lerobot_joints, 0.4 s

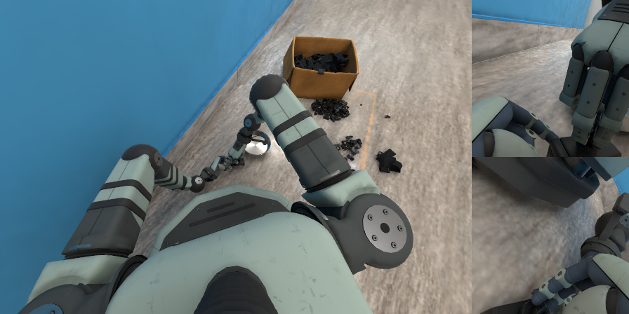R joints 99 -9 -23 81 -65 -24 -92, 420 -123 52, 0 0 -100, -50 87 0, 11, tips 12 26 104, 20 48 106, 6 51 106, -8 33 56. L joints 78 -10 3 83 -58 43 -3, 424 -91 24, -9 -87 -49, -100 10 0, 15, tips 12 -21 104, 13 -58 105, 5 -38 53, -9 -36 47. Torso joints 10. Head -17 63. Camera 113 -19 723, 43 -13 -89, -30 -96 0
{"right_j1.pos": 99.5, "right_j2.pos": -9.0, "right_j3.pos": -22.8, "right_j4.pos": 80.5, "right_j5.pos": -64.6, "right_j6.pos": -24.1, "right_j7.pos": -92.3, "right_grip.pos": 14, "right_thumb_x.pos": 12.4, "right_thumb_y.pos": 25.8, "right_thumb_z.pos": 104.5, "right_index_x.pos": 20.2, "right_index_y.pos": 48.4, "right_index_z.pos": 105.8, "right_middle_x.pos": 5.7, "right_middle_y.pos": 51.0, "right_middle_z.pos": 105.7, "right_ring_x.pos": -8.1, "right_ring_y.pos": 33.4, "right_ring_z.pos": 55.6, "left_j1.pos": 78.4, "left_j2.pos": -10.0, "left_j3.pos": 2.9, "left_j4.pos": 83.2, "left_j5.pos": -58.1, "left_j6.pos": 42.8, "left_j7.pos": -2.8, "left_grip.pos": 18, "left_thumb_x.pos": 12.3, "left_thumb_y.pos": -20.5, "left_thumb_z.pos": 104.2, "left_index_x.pos": 12.5, "left_index_y.pos": -58.1, "left_index_z.pos": 104.9, "left_middle_x.pos": 5.3, "left_middle_y.pos": -37.6, "left_middle_z.pos": 52.8, "left_ring_x.pos": -8.6, "left_ring_y.pos": -36.1, "left_ring_z.pos": 46.9, "t1.pos": 10.4, "pan.pos": -17.2, "tilt.pos": 63.0}

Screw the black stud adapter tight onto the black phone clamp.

{"right_j1.pos": 103.9, "right_j2.pos": -6.1, "right_j3.pos": -19.5, "right_j4.pos": 95.5, "right_j5.pos": -57.9, "right_j6.pos": -4.7, "right_j7.pos": -82.1, "right_grip.pos": 0, "right_thumb_x.pos": 13.5, "right_thumb_y.pos": 37.8, "right_thumb_z.pos": 101.6, "right_index_x.pos": 19.0, "right_index_y.pos": 46.9, "right_index_z.pos": 104.1, "right_middle_x.pos": 4.7, "right_middle_y.pos": 44.0, "right_middle_z.pos": 103.8, "right_ring_x.pos": -8.2, "right_ring_y.pos": 33.4, "right_ring_z.pos": 52.3, "left_j1.pos": 78.4, "left_j2.pos": -10.0, "left_j3.pos": 2.8, "left_j4.pos": 83.2, "left_j5.pos": -58.1, "left_j6.pos": 42.8, "left_j7.pos": -2.9, "left_grip.pos": 0, "left_thumb_x.pos": 14.8, "left_thumb_y.pos": -44.5, "left_thumb_z.pos": 96.2, "left_index_x.pos": 16.2, "left_index_y.pos": -33.8, "left_index_z.pos": 95.9, "left_middle_x.pos": 5.3, "left_middle_y.pos": -37.7, "left_middle_z.pos": 52.7, "left_ring_x.pos": -8.6, "left_ring_y.pos": -36.2, "left_ring_z.pos": 46.8, "t1.pos": 10.4, "pan.pos": -17.2, "tilt.pos": 63.0}
